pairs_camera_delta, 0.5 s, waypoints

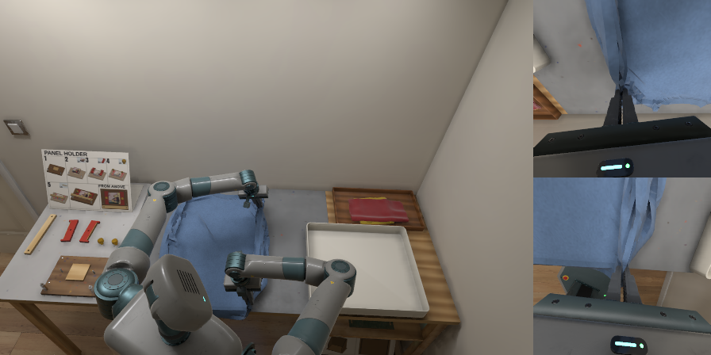R -65 478 1340, 14 71 69, 99 -6 -14, 6. L -34 128 1647, 18 45 87, -98 5 17, 4. Base. Camera 1349, 2 -71 -70

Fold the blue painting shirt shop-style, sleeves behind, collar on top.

R: position x=-24 y=-2 z=-1 rotation rx=-0.4 ry=+2.6 rz=-2.7 grip=-2 | L: position x=-44 y=-1 z=+3 rotation rx=+0.6 ry=+4.3 rz=-3.0 grip=-1 | base forward=+0 left=+0 turn_left=+0.0
